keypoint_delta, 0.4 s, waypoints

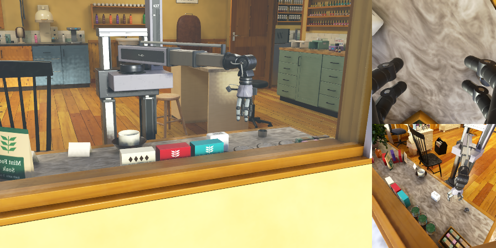R 272 406 1648, 0 100 0, 33 0 94, 78, tips 18 -47 147, 18 47 147, -18 47 147, -18 -47 147. Camera 537, 0 26 97, 100 0 0

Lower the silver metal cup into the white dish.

R613509606518500492482500510i500501500m500501500r500500500
